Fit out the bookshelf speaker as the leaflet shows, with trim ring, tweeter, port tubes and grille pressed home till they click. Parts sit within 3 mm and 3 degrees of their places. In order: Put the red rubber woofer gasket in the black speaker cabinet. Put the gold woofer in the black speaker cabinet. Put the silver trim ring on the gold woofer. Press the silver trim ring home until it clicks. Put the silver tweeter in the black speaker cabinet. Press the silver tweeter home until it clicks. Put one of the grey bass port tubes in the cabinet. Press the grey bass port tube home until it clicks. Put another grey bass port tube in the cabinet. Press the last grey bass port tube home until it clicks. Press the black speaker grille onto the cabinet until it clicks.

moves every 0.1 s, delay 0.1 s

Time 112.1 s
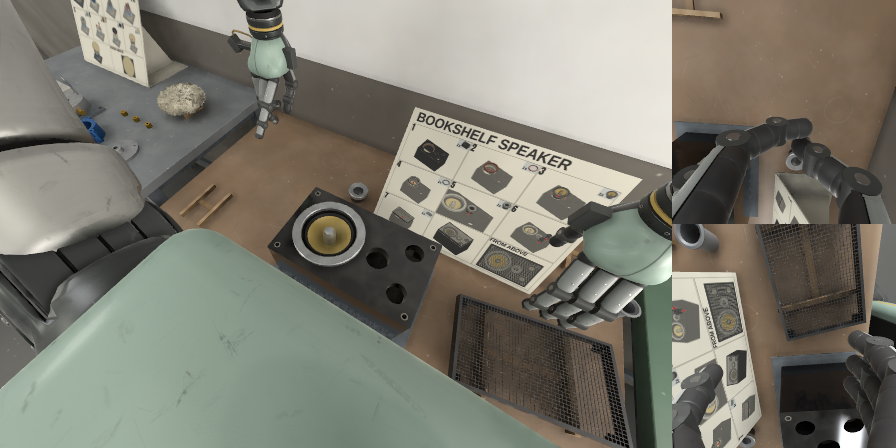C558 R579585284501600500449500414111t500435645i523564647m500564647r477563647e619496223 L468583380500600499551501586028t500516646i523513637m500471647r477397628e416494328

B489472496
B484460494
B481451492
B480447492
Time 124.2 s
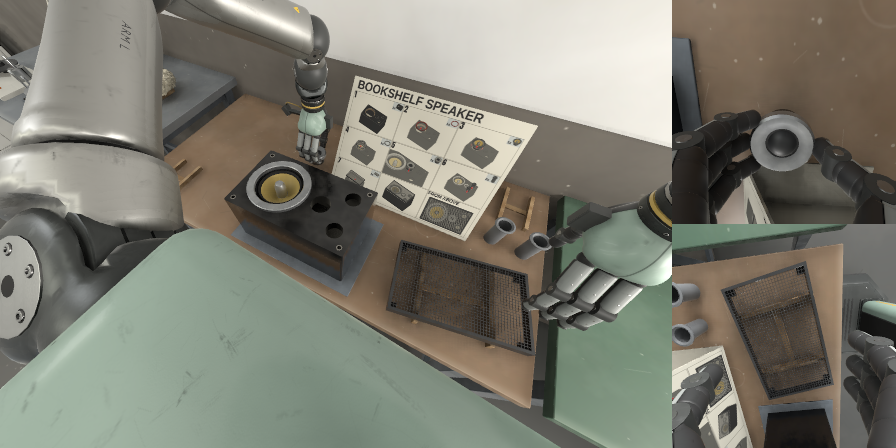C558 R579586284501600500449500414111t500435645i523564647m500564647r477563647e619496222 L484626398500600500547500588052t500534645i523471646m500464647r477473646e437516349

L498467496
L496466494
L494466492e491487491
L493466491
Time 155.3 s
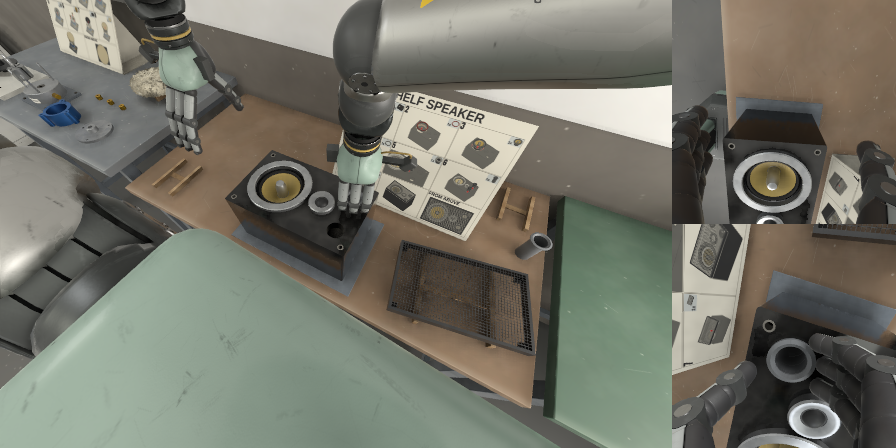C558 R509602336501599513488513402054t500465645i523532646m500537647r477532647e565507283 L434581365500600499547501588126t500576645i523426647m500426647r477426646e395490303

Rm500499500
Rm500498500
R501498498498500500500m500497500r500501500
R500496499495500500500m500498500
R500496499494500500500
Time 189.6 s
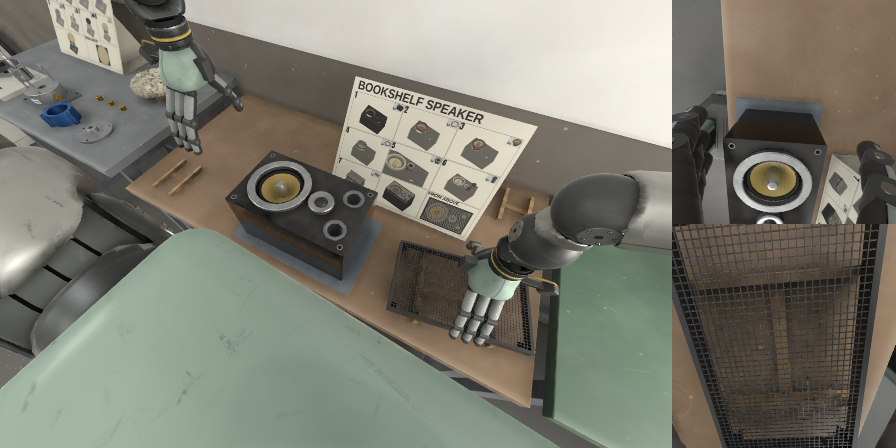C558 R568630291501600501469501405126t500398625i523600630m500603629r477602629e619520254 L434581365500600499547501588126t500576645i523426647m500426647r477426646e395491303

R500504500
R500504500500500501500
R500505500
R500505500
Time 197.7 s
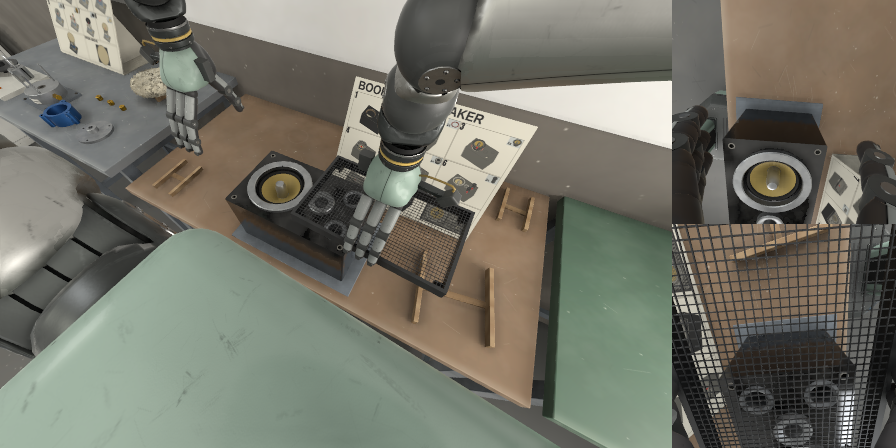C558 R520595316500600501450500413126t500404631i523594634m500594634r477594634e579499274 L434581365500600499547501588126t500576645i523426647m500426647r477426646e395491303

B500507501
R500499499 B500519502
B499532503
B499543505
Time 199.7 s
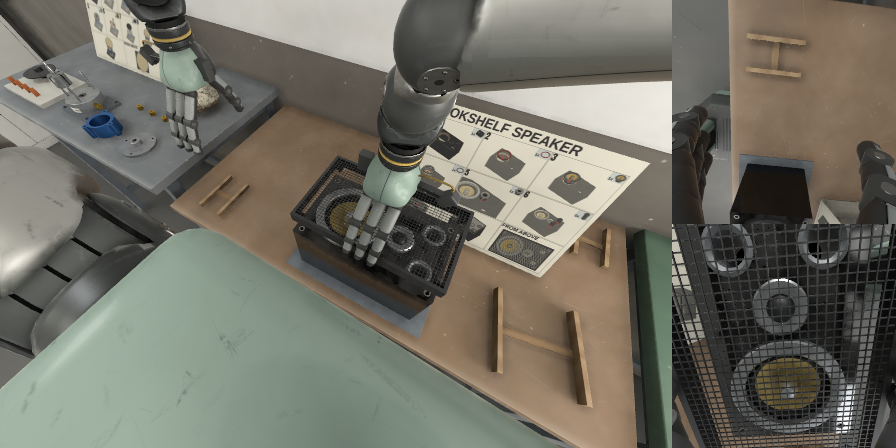C558 R520595316500600501450500413126t500404631i523594634m500594634r477594634e579499274 L434581365500600499547501588126t500576645i523426647m500426647r477426646e395491303

R499502498
R498504498499499500500 L499500499
R498505499
R499505499
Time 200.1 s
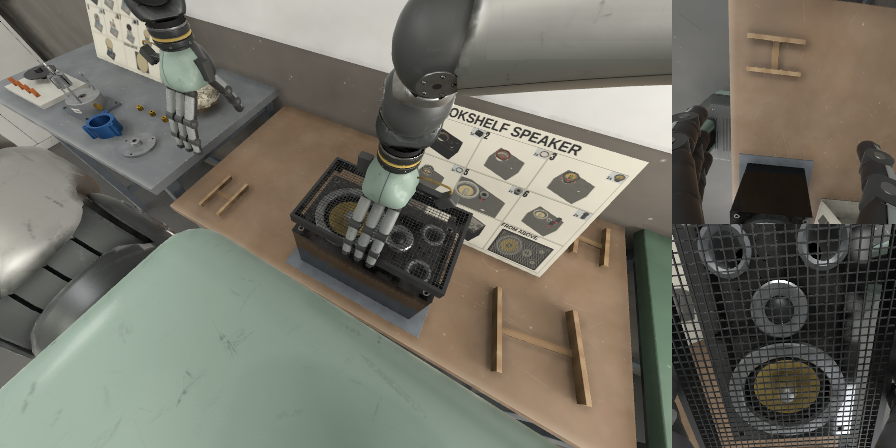C558 R519596316500600500451500413126t500404631i523594634m500594634r477594634e578500275 L434581365499600499547501588126t500576645i523426647m500426647r477426646e395491303

R500505498
R501505498
R500504498
R500503498
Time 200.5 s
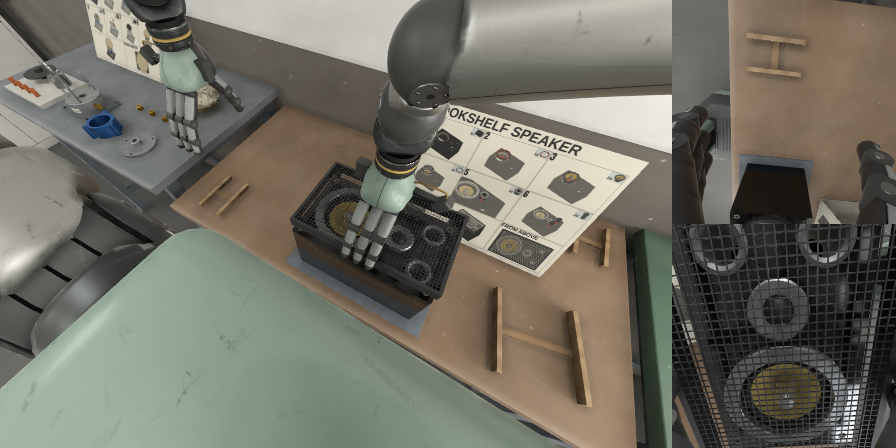C558 R519599316500600500451500413126t500404631i523594634m500594634r477594634e578502276 L434581365500600499547501588126t500576645i523426647m500426647r477426646e395491303

R500502498
hold
hold
hold
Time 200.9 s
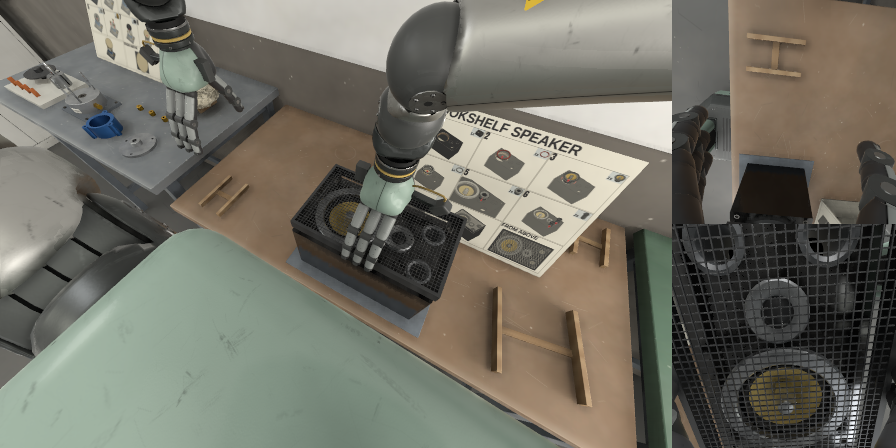C558 R519600315500600500451500413126t500404631i523594634m500594634r477594634e578502277 L434581365500600499547501588126t500576645i523426647m500426647r477426646e395491303

R500499500
R500500500
R500500500
R500500500
R500500499
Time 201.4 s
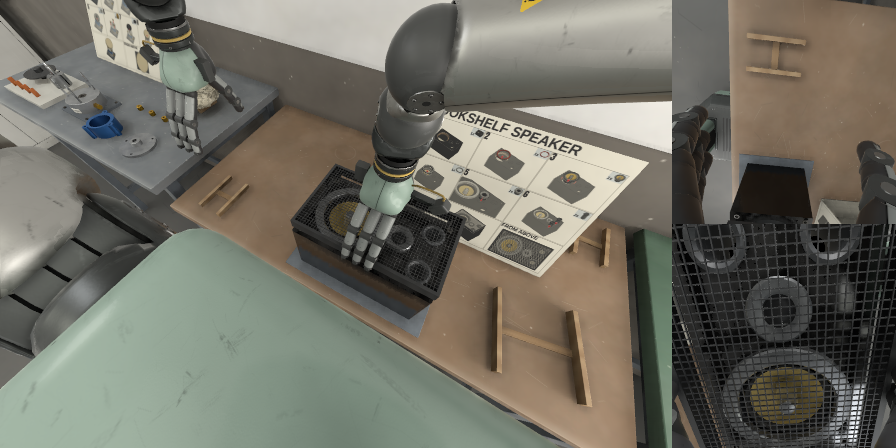C558 R519601316500600500451500413126t500404631i523594634m500594634r477594634e578503277 L434581365500600499547501588126t500576645i523426647m500426647r477426646e395491303

Rt500516510i500490506m500490506r500487508
hold
hold
Rt500517510i500491505m500491505r500489506
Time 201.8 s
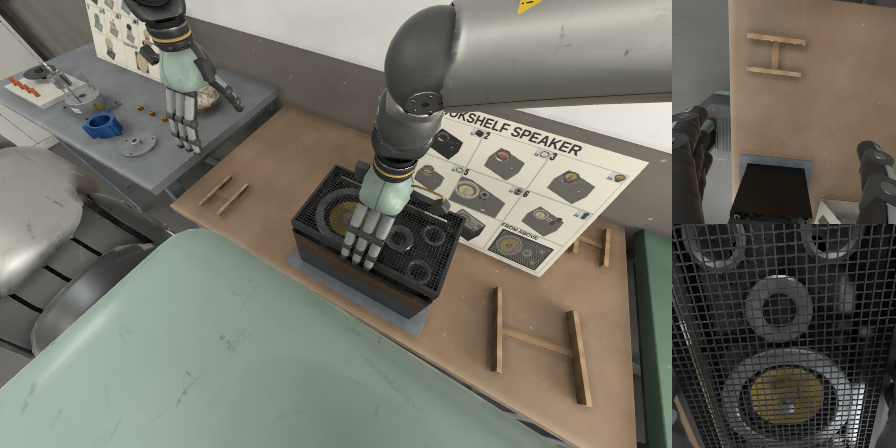C558 R519601316500600500451500413126t500403630i523593635m500593635r477593635e578503277 L434581365500600499547501588126t500576645i523426647m500426647r477426646e395491303

R500500498
R500501498
R500501498
R500501499
R500501499
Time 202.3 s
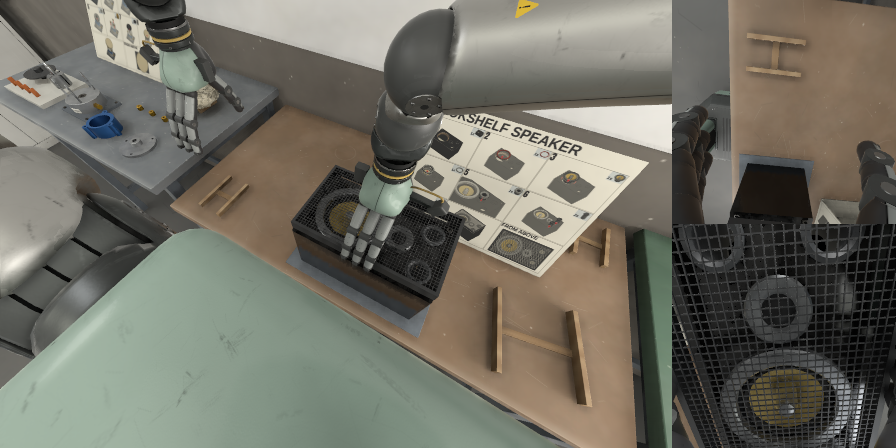C558 R519602316500600500451500413126t500403630i523593634m500593635r477593635e578503277 L434581365500600499547501588126t500576645i523426647m500426647r477426646e395491303

hold
R500500498t500518511i500492505m500492505
R500501498
hold
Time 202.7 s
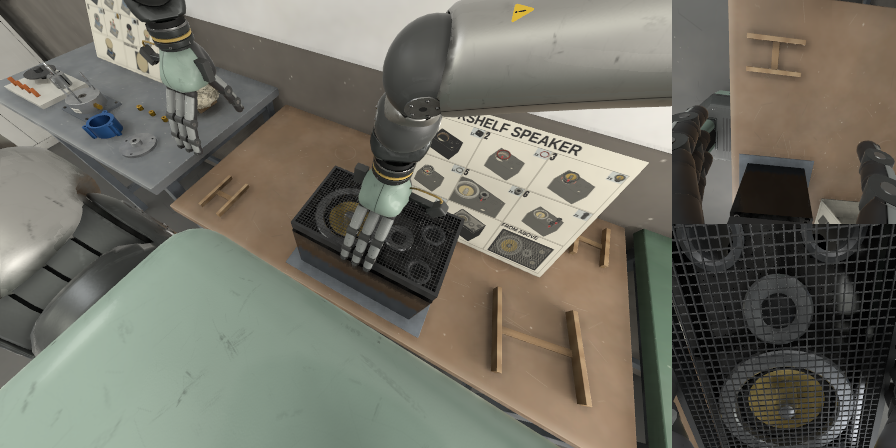C558 R519603316500600500451500413126t500403630i523593634m500593635r477593635e578504278 L434581365500600499547501588126t500576645i523426647m500426647r477426646e395491303

R500500499
R500501499
R500501498
R500501499500500500500
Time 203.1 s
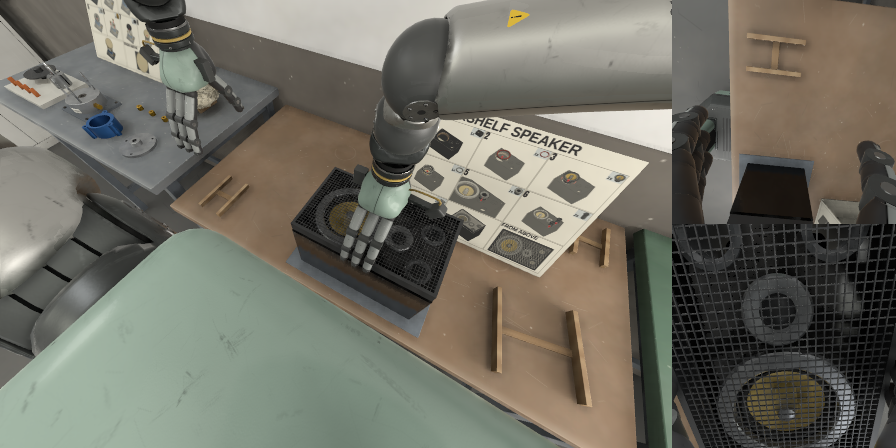C558 R518603316500600500451500413126t500403630i523593634m500593635r477593635e578504278 L434581365500600499547501588126t500576645i523426647m500426647r477426646e395491303

R500501499
R501501499
hold
hold
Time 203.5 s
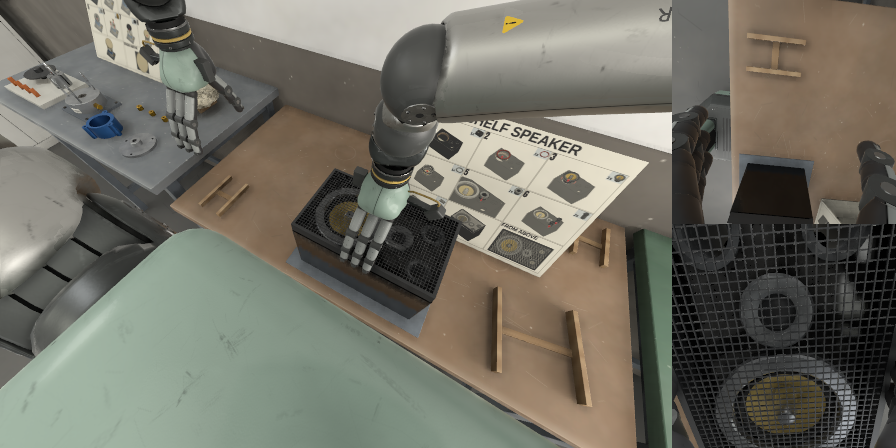C558 R518604316500600499451499413126t500403630i523594634m500593634r477593635e578505278 L434581365500600499547501588126t500576645i523426647m500426647r477426646e395491303

R500500498
R500501498
Rt500519511
R500502498
R501503498
R501503499
R501503499
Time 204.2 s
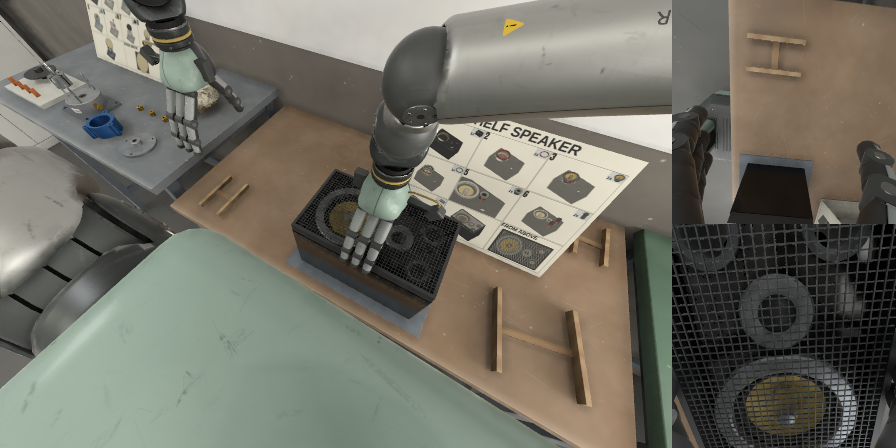C558 R519605316500600499451499413126t500403630i523594634m500594634r477594634e578505279 L434581365500600499547501588126t500576645i523426647m500426647r477426646e395491303

R500504499
hold
R500505499
R500506499
R500507499
hold
R499508499t500521512i500490506m500490506r500490506
R499509499
R499509498
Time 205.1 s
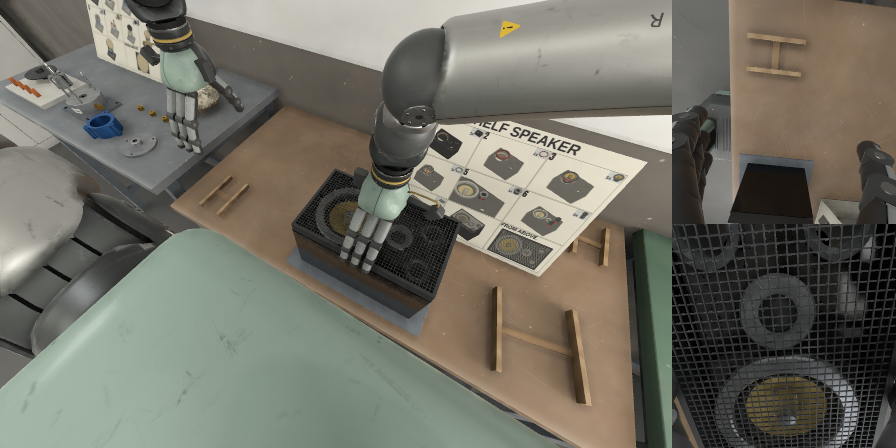C558 R518605317499600500451500413126t500404630i523595633m500595633r477595633e578506279 L434581366500600499547501588126t500576645i523426647m500426647r477426646e395491304

R500510498
hold
R499511498
hold
R499512499
R500513499
R500499500500500500500
R500499499
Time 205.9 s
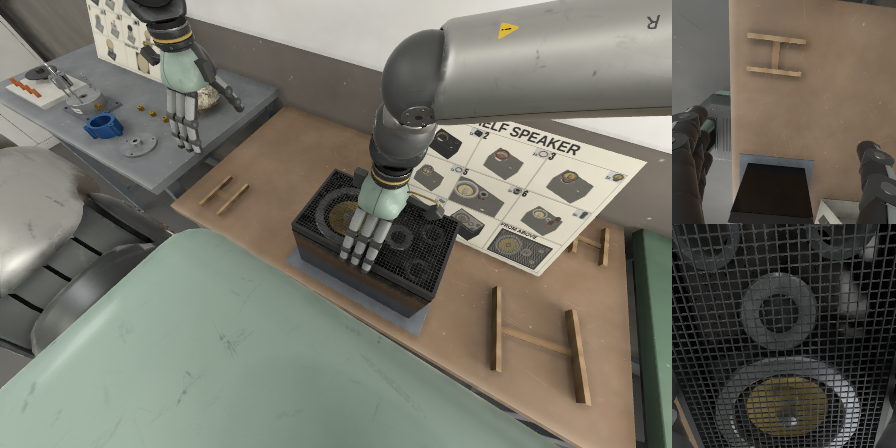C558 R519605317499600500451500413126t500404630i523596633m500596633r477595633e578506280 L434581366500600499547501588126t500576645i523426647m500426647r477426646e395491304

hold
hold
hold
hold
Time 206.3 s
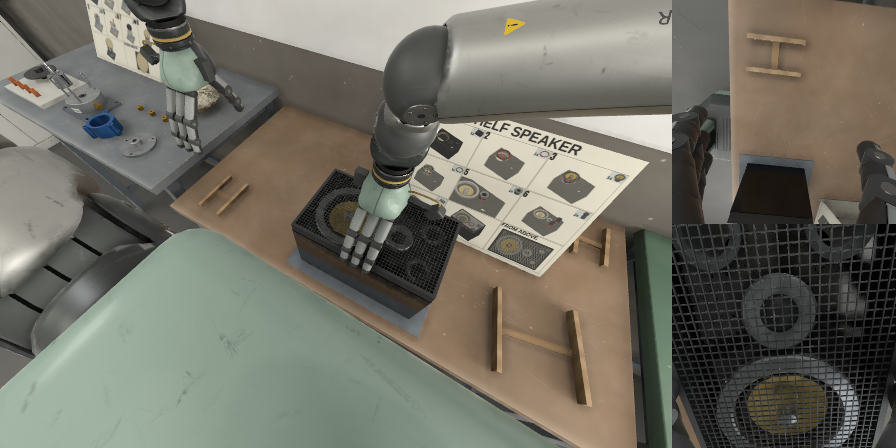C558 R519605317499600500451500413126t500405631i523595633m500595633r477595633e578505279 L434581366500600499547501588126t500576645i523426647m500426647r477426646e395491303

R499500498499500499500
R499500497
R499499497500500500500
hold
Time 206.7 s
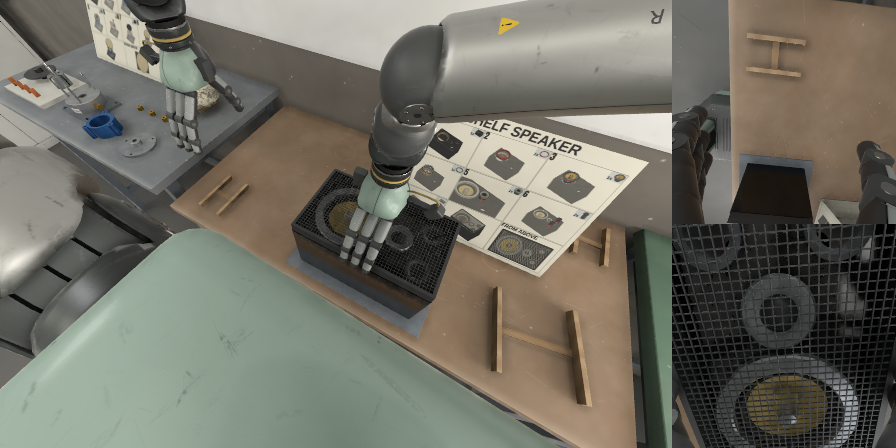C558 R519605316500600499451499413126t500404631i523595633m500595633r477595633e577505279 L434581365500600499547501588126t500576645i523426647m500426647r477426646e395491303

R500498497
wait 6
Rt500510506i500495503m500496503r500495503
Rt500501500i500500501m500500501r500500501
Rt500499500i500501500m500501500r500501500
Rt500499499i500501499m500501499r500501499
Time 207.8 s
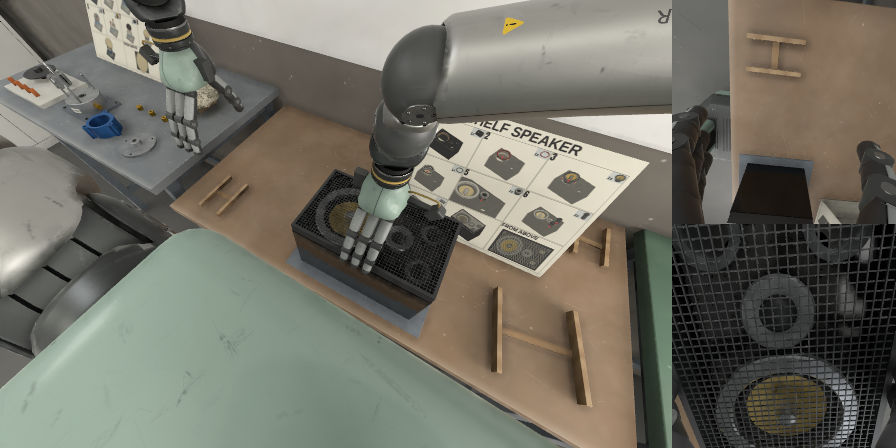C558 R519605316500600499451499413126t500403630i523595633m500595634r477595634e578505278 L434581365500600499547501588126t500576645i523426647m500426647r477426646e395491303

Ri500501499m500501499r500501499
Rt500500499i500502498m500502498r500502498
Rt500496495i500506496m500505496r500506496
Rt500495495m500506496r500506496
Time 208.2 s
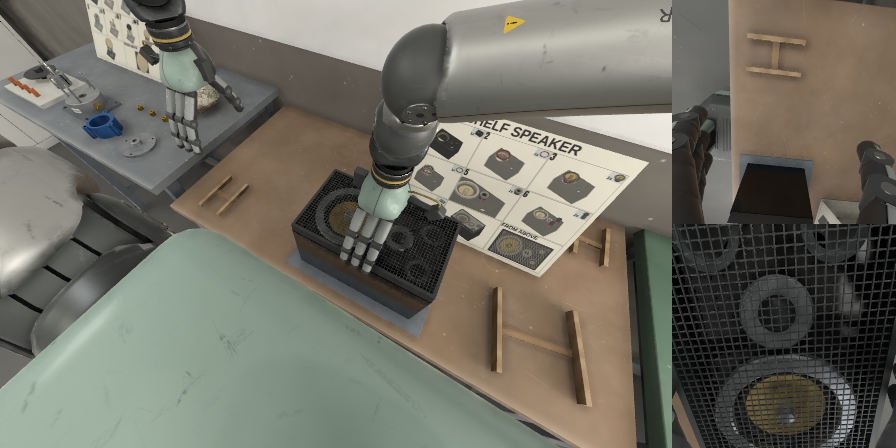C558 R519604316500600499451499413126t500402628i523597632m500597632r477596632e578505278 L434581365500600499547501588126t500576645i523426647m500426647r477426646e395491303

Rt500495495
Rt500497498
Rt500499499i500501499r500501499
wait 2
R500497499
R500493498
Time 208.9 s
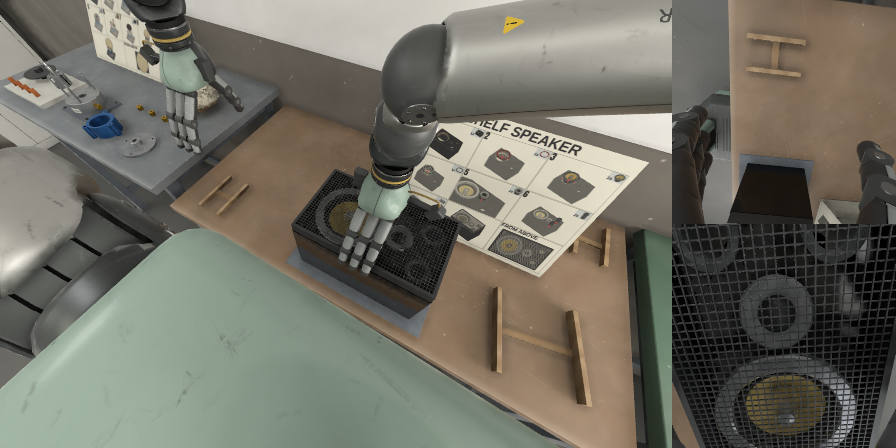C558 R519604316500600499451499413126t500398625i523601629m500602629r477601629e578505278 L434581365500600499547501588126t500576645i523426647m500426647r477426646e395491303

R501485498
R501479498
R501472498
R502468497
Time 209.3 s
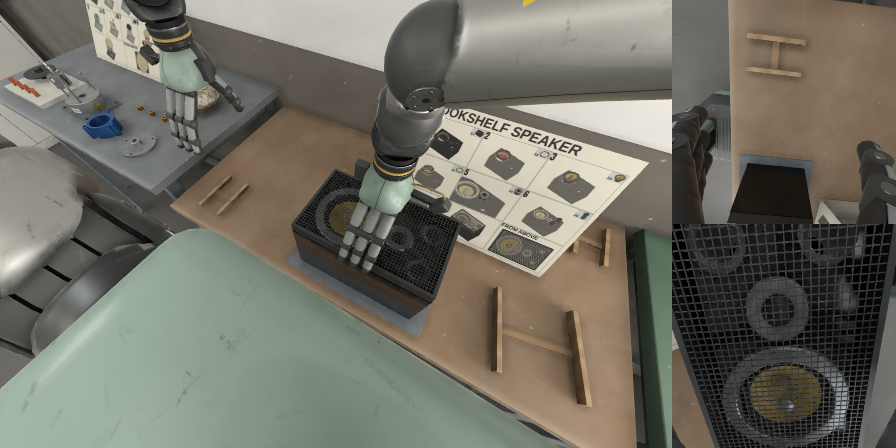C558 R519599316500600499451499413126t500398625i523601629m500602629r477601629e578502276 L434581365500600499547501588126t500576645i523426647m500426647r477426646e395491303

R506468494
R511470491
R519476488
R528484484e521490479
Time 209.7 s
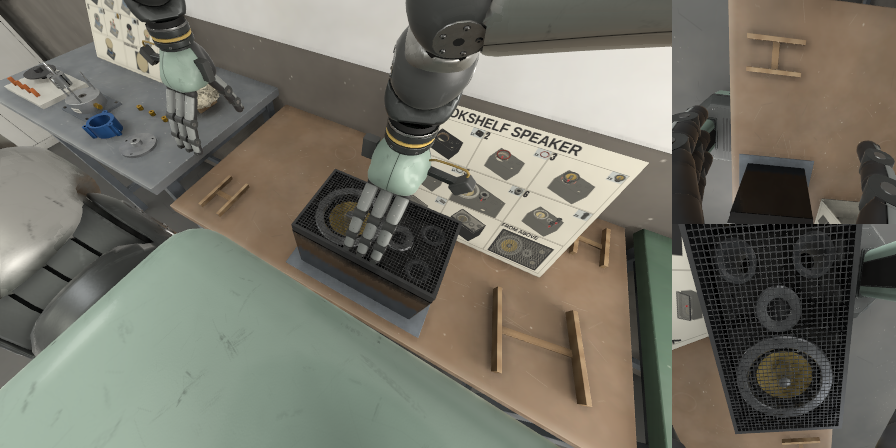C558 R522584313500600500451500413126t500398625i523601629m500602629r477601629e583494268 L434581365500600499547501588126t500576645i523426647m500426647r477426646e395491303

R535489481e524486472
R538491478e524485467
R539491477e526491468
R540493476e529497469
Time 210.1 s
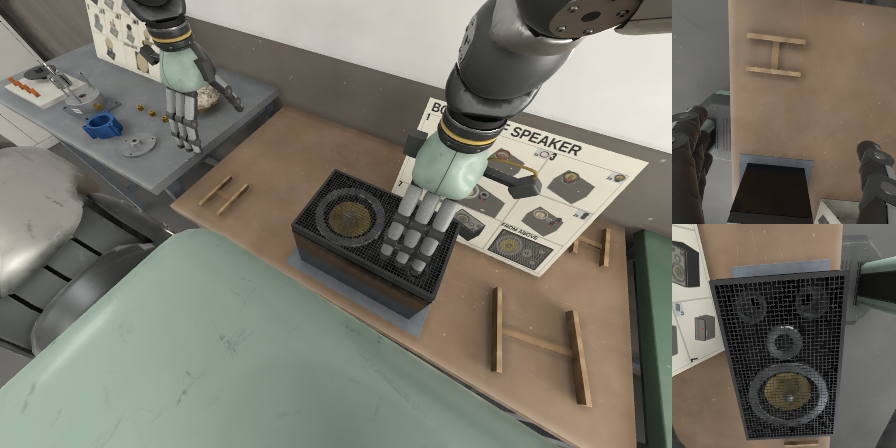C558 R537579305500600500451500413126t500398625i523601629m500602629r477601629e595489254 L434581365500600499547501588126t500576645i523426647m500426647r477426646e395491303

R539495477e528500470
R538496476
R539495477e523501466
R540493479e515494461
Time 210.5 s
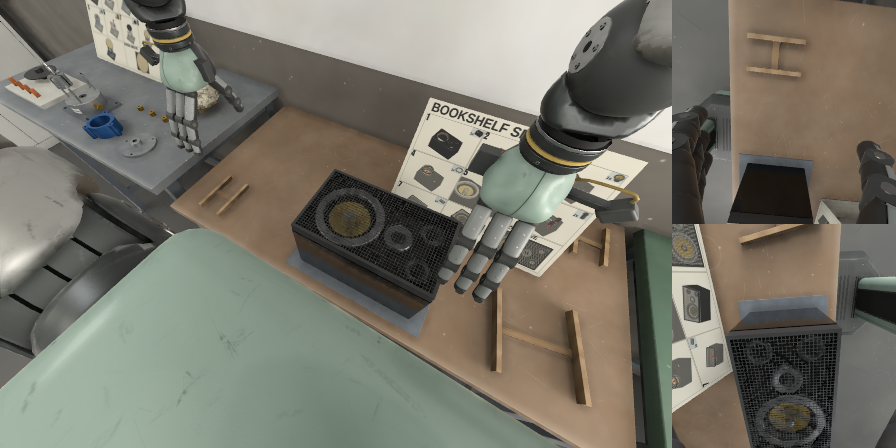C558 R554577296499600500451500413126t500398625i523601629m500602629r477601629e607489239 L434582365500600499547501588126t500576645i523426647m500426647r477426646e395491303

R539492478e513495460
R539492475e515501462
R539493475e516506464
R539495476e511504463
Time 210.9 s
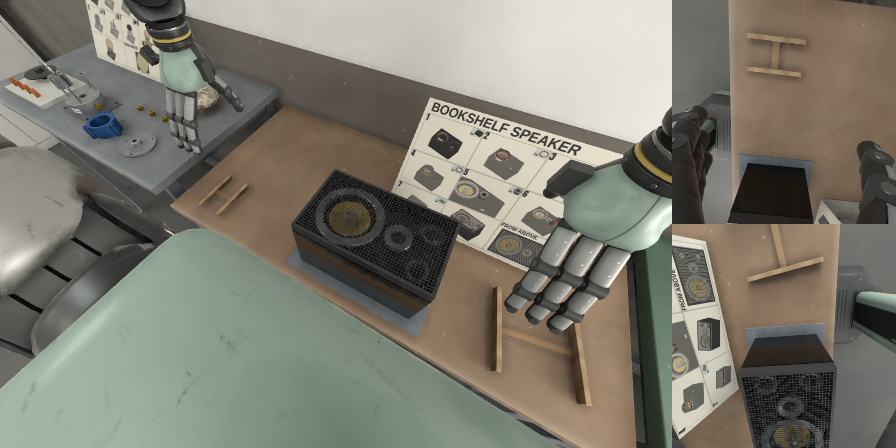C558 R572574286500600500451500413126t500398625i523601629m500602629r477601629e614490221 L433581366500600499547501588126t500576645i523426647m500426647r477426646e395491304

R537495478e504500465
R533493482e503500471
R525494486
R520497490 L500500499
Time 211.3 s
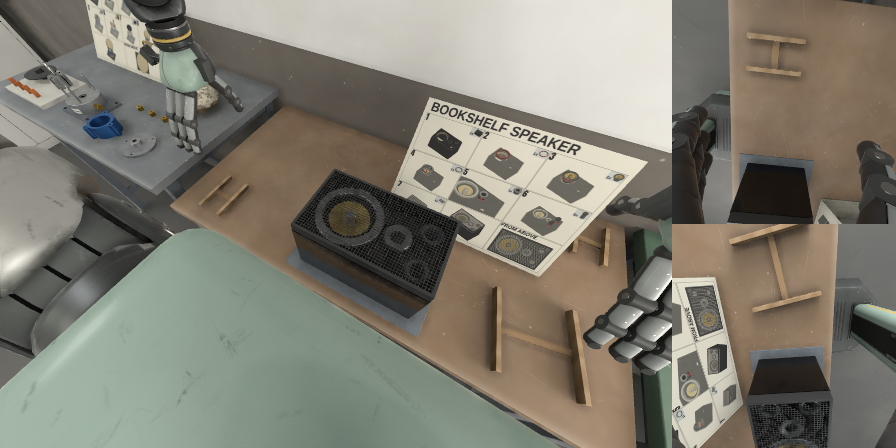C558 R585572279499600500451499413126t500398625i523601629m500602629r477601629e616490210 L433581366500600499547501588126t500576645i523426647m500426647r477426646e395491304

R514498493
R508499496
R504499497
hold
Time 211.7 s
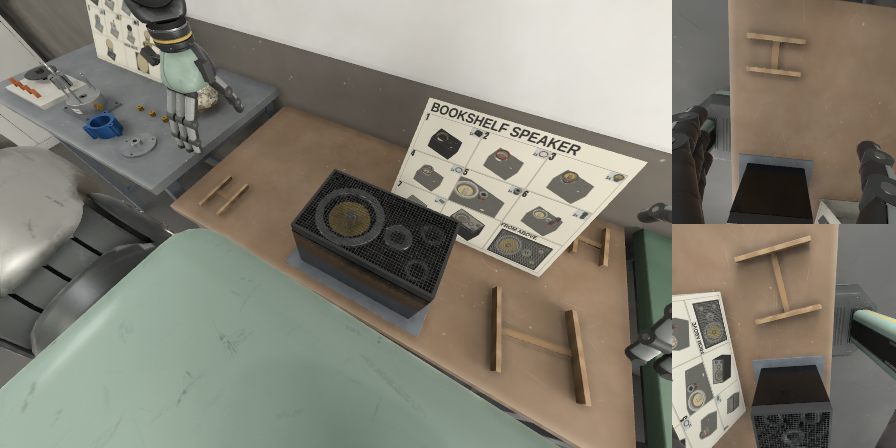C558 R592571276499600499451499413126t500398625i523601629m500602629r477601629e617492206 L433582366499600499547501588126t500576645i523426647m500426647r477426646e395491304

hold
hold
hold
hold
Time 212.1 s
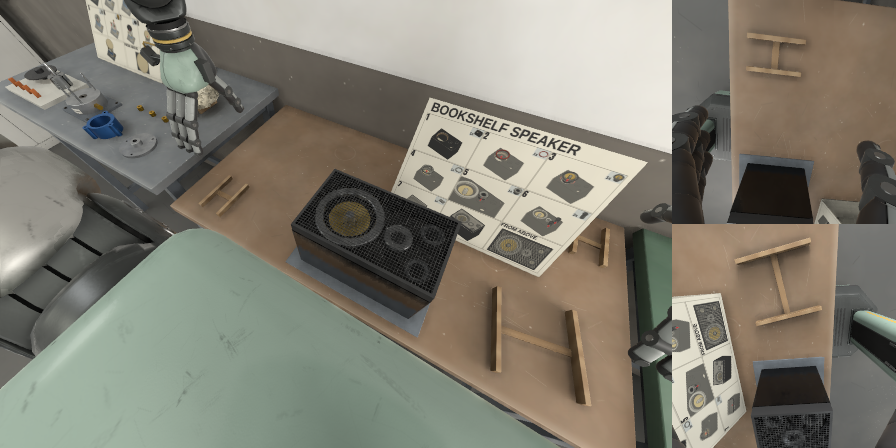C558 R592571276500600499451499413126t500398625i523601629m500602629r477601629e617492205 L434582366500600499547501588126t500576645i523426647m500426647r477426646e395491304

hold
hold
hold
hold
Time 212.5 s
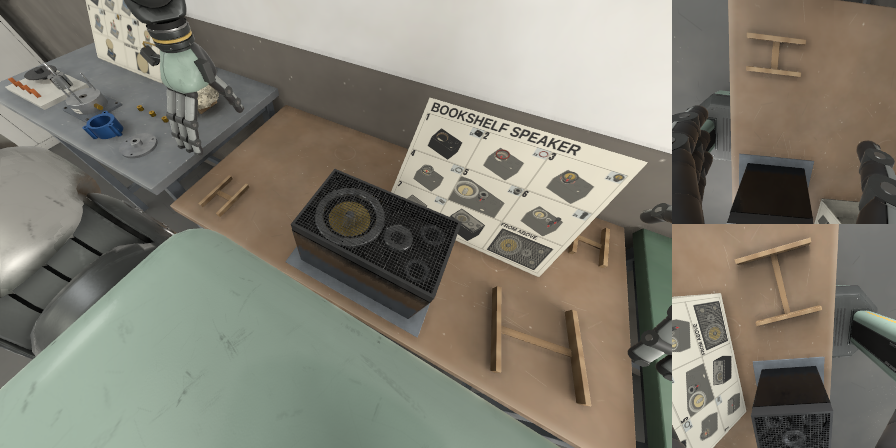C558 R592571276500600499451499413126t500398625i523601629m500602629r477601629e617492205 L433582366500600499547501588126t500576645i523426647m500426647r477426646e395491304

done
